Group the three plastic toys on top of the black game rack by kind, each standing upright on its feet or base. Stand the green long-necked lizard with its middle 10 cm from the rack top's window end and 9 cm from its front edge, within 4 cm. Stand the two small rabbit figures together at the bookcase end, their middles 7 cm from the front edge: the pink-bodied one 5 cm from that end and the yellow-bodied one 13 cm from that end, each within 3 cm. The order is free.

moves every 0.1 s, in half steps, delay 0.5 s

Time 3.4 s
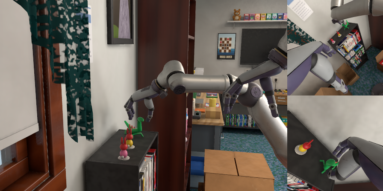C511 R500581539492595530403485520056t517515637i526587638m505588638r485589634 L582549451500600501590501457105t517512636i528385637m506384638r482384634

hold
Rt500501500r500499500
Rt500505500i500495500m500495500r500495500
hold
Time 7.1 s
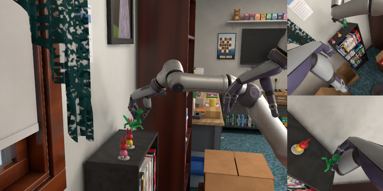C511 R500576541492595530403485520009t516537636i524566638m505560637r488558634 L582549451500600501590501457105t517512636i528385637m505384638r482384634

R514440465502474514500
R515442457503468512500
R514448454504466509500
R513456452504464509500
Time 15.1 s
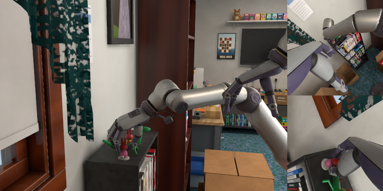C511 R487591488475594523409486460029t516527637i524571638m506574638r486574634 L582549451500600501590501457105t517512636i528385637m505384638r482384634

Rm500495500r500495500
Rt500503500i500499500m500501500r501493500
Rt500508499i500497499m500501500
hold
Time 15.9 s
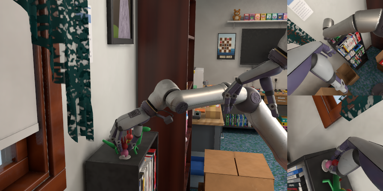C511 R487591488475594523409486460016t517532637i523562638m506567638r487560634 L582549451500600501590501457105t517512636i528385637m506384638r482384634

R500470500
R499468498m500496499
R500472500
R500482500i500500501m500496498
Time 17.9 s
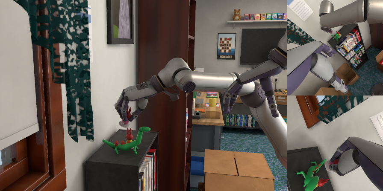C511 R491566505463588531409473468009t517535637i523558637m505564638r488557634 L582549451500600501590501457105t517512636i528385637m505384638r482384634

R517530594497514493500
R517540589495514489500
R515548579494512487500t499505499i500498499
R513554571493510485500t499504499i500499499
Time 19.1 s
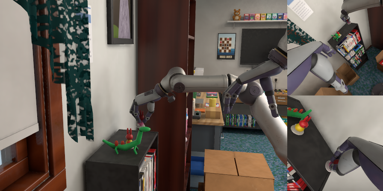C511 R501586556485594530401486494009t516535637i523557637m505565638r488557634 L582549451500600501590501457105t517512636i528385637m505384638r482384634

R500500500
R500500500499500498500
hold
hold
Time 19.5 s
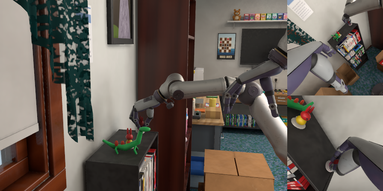C511 R501591557485594531401486495009t516535637i523557637m506565638r488557634 L582549451500600501590501457105t517512636i528385637m506384638r482384634

Rt500503500m500497499
Rt500501500m500499500
Rt500499500i500501500m500501500r500501500
Ri500502500m500501500r500502500
Rt500498499i500503500m500502499r500503500
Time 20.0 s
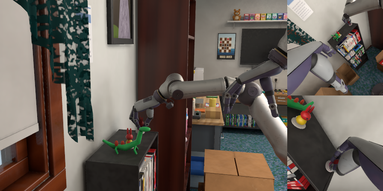C511 R501591557486594530401487495009t516535637i523557637m505565638r488557634 L582549451500600501590501457105t517512636i528385637m505384638r482384634

Rt500497499i500503500m500503499r500503500
Rt500494500i501508501m500506500r499507500
Rt500490500i501516501m500510500r498517500
Rt500487500i502518501m500514500r498522500
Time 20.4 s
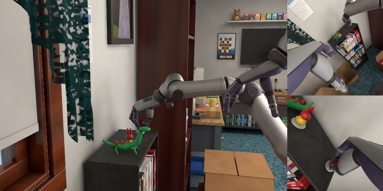C511 R501591557486594530401487495011t516534637i523558636m505566638r488557634 L582549451500600501590501457105t517512636i528385637m506384638r482384634

Rt500491501i501514501r499516500
Rt500496500i501508500r499508500
hold
hold
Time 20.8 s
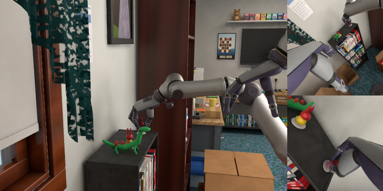C511 R501591557486594530401487495026t516528636i524568637m506573638r487567634 L582549451500600501590501457105t517512636i528385637m506384638r482384634

hold
hold
hold
R502484495t500499500i500502500m500501500r500502500
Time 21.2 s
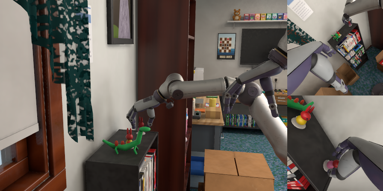C511 R501591557486594530401487495047t516520636i525583638m505583638r485583634 L582549451500600501590501457105t517512636i528385637m505384638r482384634

R503466488
R506444475498500501500m500501500
R506434462496502502500
R498442439489504505500
R489460419482506508500
R484476408478508510500
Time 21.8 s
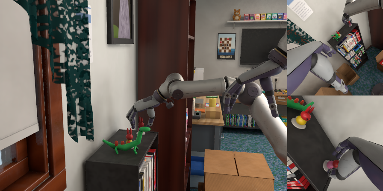C511 R501589556486594530401487495048t516519636i525584638m506584638r485584634 L582549451500600501590501457105t517512636i528385637m505384638r482384634

R481482403476508511500
R479488408478508510500
R483490415477506508500
R487492433481504507500
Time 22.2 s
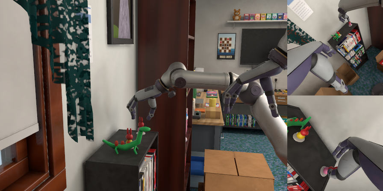C511 R501577545483595525401483498049t516519636i526585638m506584638r485585634 L582549451500600501590501457105t517512636i528385637m505384638r482384634

R489494452487504506500
R494498474
hold
hold
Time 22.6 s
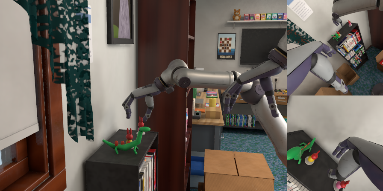C511 R497573522477597508403476508049t516519636i526585638m506584638r485585634 L582549451500600501590501457105t517512636i528385637m506384638r482384634

hold
R496516502498500501500
R493534503
R488552503
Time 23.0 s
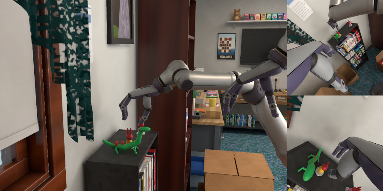C511 R495572515474597503404474511049t516519636i526585638m506584638r485585634 L582549451500600501590501457105t517512636i528385637m505384638r482384634

R486558502
R486556502
R489546501
R492536502
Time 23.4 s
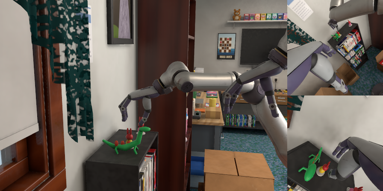C511 R494577516474596502404474511049t516519636i526585638m506584638r485585634 L582549451500600501590501457105t517512636i528385637m505384638r482384634

R494524501
R497514499
hold
hold
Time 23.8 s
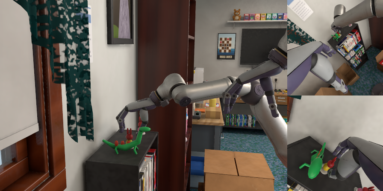C511 R491587516474597503404474511049t516519636i526585638m506584638r485585634 L582549451500600501590501457105t517512636i528385637m506384638r482384634

hold
Rt500505500i500496500m500495500r500494500
hold
Ri500496500m500495500r501494500
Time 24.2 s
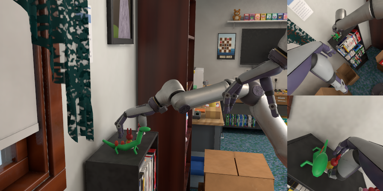C511 R490591516474596503404474511049t516519636i526585638m506584638r485585634 L582549451500600501590501457105t517512636i528385637m506384638r482384634

Rt500503500i500496500m500495500r501494500
Rt500503500i500496500m500495500r501494500
Ri500496500m500495500r501494500
Rt500503500i500496500m500495500r501494500
Rt500503500i500496500m500495500r501494500
Rt500503500i500496500m500495500r501494500
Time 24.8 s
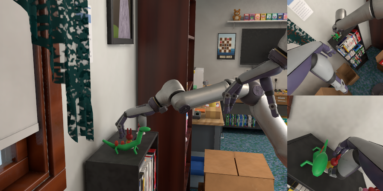C511 R490591516474596503404474511038t516524636i525580638m505578638r486577634 L582549451500600501590501457105t517512636i528385637m506384638r482384634

Rt500504500i500496500m500495500r501494500
Rt500504500i500496500m500495500r501494500
Rt500504500i500496500m500495500r501494500
Rt500504500i500496500m500495500r501494500
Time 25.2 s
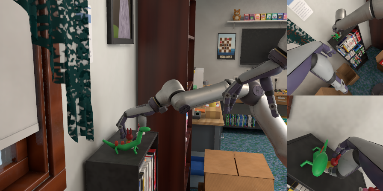C511 R490591516474596503404474511030t516527636i525575638m505572638r486570634 L582549451500600501590501457105t517512636i528385637m505384638r482384634

Rt500504500i500496500m500495500r500495499
Rt500499500i500496500m500499500
Rt500503499i500499499r500503500
Rt500508498i500498499m500499499
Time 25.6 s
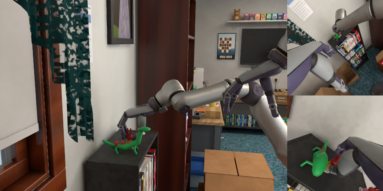C511 R490591516474596503404474511019t517531637i524569638m505565638r487562634 L582549451500600501590501457105t517512636i528385637m505384638r482384634

Ri500499499
R498496501t500506499i500498500m500497499r500500499
R498490501t501504499i500497499r500499500
R500482500i500496499
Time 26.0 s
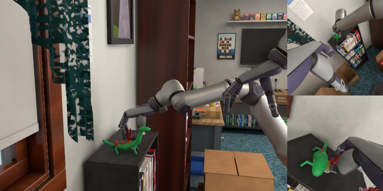C511 R490591516474596503404474511017t517531637i524566638m505562638r488557633 L582549451500600501590501457105t517512636i528385637m505384638r482384634

R500472500
R500468500
R499468498t500506499
R500478500
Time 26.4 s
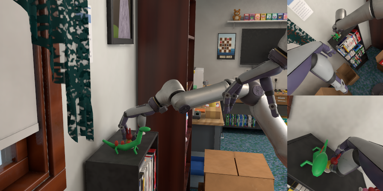C511 R490590516474596503404474511015t517534636i524568638m505563638r487560633 L582549451500600501590501457105t517512636i528385637m506384638r482384634

R500488500
hold
hold
hold
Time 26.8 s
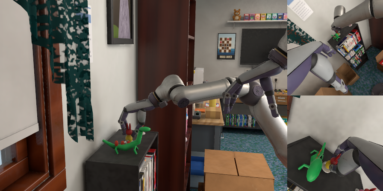C511 R490584516474596502404474511015t517533636i524567638m505562638r487560634 L582549451500600501590501457105t517512636i528385637m505384638r482384634

R505502515
R512502534
R519502555
R524506566
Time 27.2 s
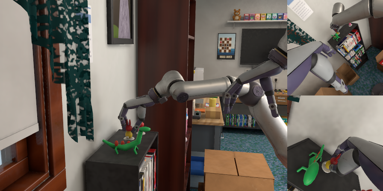C511 R490582516474596503404474511014t517534637i524567638m506562638r487560634 L582549451500600501590501457105t517512636i528385637m506384638r482384634

R525510568
R519516560
R510524541501502497500
R503532525
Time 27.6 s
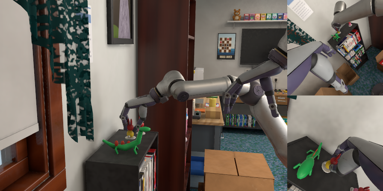C511 R493583525474596502404474511014t517534637i524567638m506562638r487560634 L582549451500600501590501457105t517512636i528385637m506384638r482384634

R499530512
R497522504
R497512499
hold
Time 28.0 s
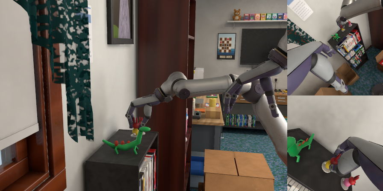C511 R497587536475597503404475511014t517534637i524567638m506562638r487560634 L582549451500600501590501457105t517512636i528385637m505384638r482384634

hold
Rt499504499i500497499m500498499
Rt500501500i500499500m500499500
Rt500499500i500501500m500501500r500501500
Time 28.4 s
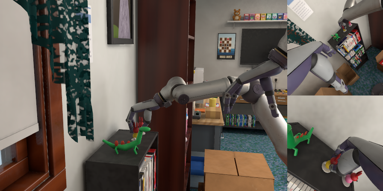C511 R496591537475597503404475512014t517534637i524567638m506562638r487560634 L582549451500600501590501457105t517512636i528385637m506384638r482384634

Rt500499500i500502500m500502500r500502500
Rt500498500i500502500m500502500r500503500
Rt500498500i500503500m500503500r500503500
Rt500495500i501505500m500507500r499507500
Rt500490500i501510500m500512499r499511499
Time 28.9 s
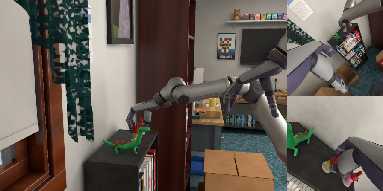C511 R496591537475597503404475512016t517533637i524568638m506563638r487560634 L582549451500600501590501457105t517512636i528385637m505384638r482384634

Rt500488500i501512500m500512499r499516500
Rt500493500i501508500m500512500
Rr499510500
hold
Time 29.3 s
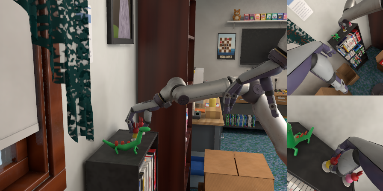C511 R496591537475597503404475512023t517530637i524572638m505567638r487565634 L582549451500600501590501457105t517512636i528385637m505384638r482384634

hold
hold
R501498502
R503488501
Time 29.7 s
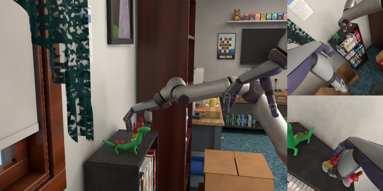C511 R496591537475597503404475512046t516520637i525583638m506581638r486580634 L582549451500600501590501457105t517512636i528385637m506384638r482384634

R506474499
R513456499
R517440499
R527426496
R540424492
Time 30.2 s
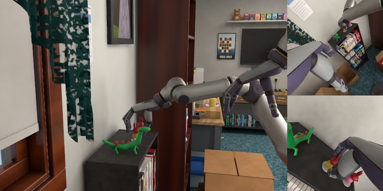C511 R496591537475597503404475512047t516520637i525583638m506583638r485584634 L582549451500600501590501457105t517512636i528385637m505384638r482384634

R564448486
R584474481
R585490483
R570498485
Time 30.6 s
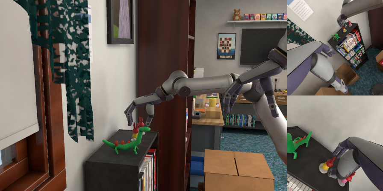C511 R501578536475597503404475512047t516520637i525583638m506583638r485584634 L582549451500600501590501457105t517512636i528385637m506384638r482384634

R551500487
R536500492
R520500495
hold
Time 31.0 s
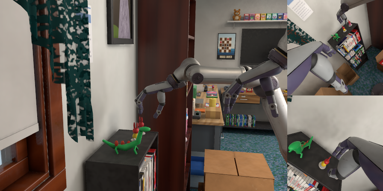C511 R514570534474597503404474512047t516520637i525583638m505583638r485584634 L582549451500600501590501457105t517512636i528385637m505384638r482384634

hold
hold
hold
hold
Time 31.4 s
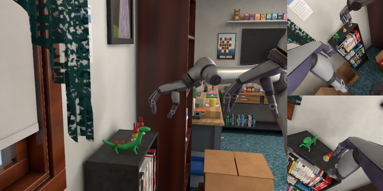C511 R525570531474597503404474512047t516520637i525583638m505583638r485584634 L582549451500600501590501457105t517512636i528385637m505384638r482384634

hold
hold
hold
hold
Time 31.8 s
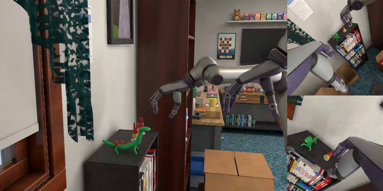C511 R525570531475597503404475512047t516520637i525583638m506583638r485584634 L582549451500600501590501457105t517512636i528385637m505384638r482384634

hold
hold
hold
hold
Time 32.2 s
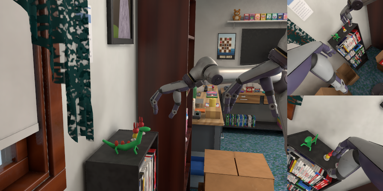C511 R525570531475597503404475512047t516520637i525583638m506583638r485584634 L582549451500600501590501457105t517512636i528385637m506384638r482384634

done
